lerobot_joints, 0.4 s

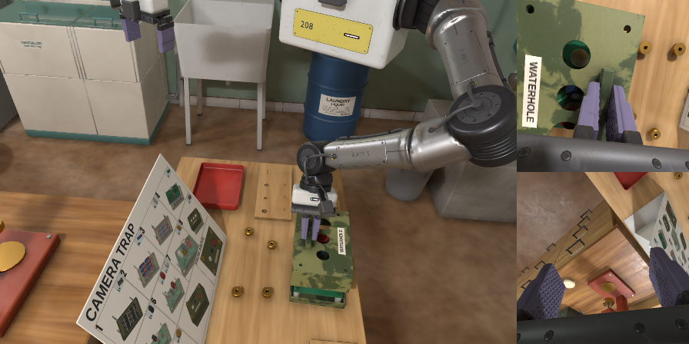R joints 68 59 -48 124 94 -115 62, 409 -300 472, 0 0 -100, 0 100 0, 94. L joints 80 30 -126 115 39 -74 -49, 429 163 145, 38 19 -91, 44 -90 0, 12. Torso joints 505. Base. Camera 1013 372 803, -67 -40 -63, -55 84 4
{"right_j1.pos": 68.5, "right_j2.pos": 59.3, "right_j3.pos": -48.2, "right_j4.pos": 124.5, "right_j5.pos": 94.0, "right_j6.pos": -115.1, "right_j7.pos": 62.0, "right_grip.pos": 100, "left_j1.pos": 79.9, "left_j2.pos": 30.2, "left_j3.pos": -126.2, "left_j4.pos": 115.4, "left_j5.pos": 39.1, "left_j6.pos": -73.6, "left_j7.pos": -48.5, "left_grip.pos": 12, "t1.pos": 505.3, "forward.pos": 0.0, "left.pos": 0.0, "turn_left.pos": 0.0}

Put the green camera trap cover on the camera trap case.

{"right_j1.pos": 68.5, "right_j2.pos": 59.3, "right_j3.pos": -48.2, "right_j4.pos": 124.5, "right_j5.pos": 94.0, "right_j6.pos": -115.1, "right_j7.pos": 62.0, "right_grip.pos": 100, "left_j1.pos": 76.1, "left_j2.pos": 29.7, "left_j3.pos": -125.9, "left_j4.pos": 112.2, "left_j5.pos": 36.4, "left_j6.pos": -72.7, "left_j7.pos": -48.8, "left_grip.pos": 0, "t1.pos": 505.1, "forward.pos": -0.2, "left.pos": -0.2, "turn_left.pos": 0.0}
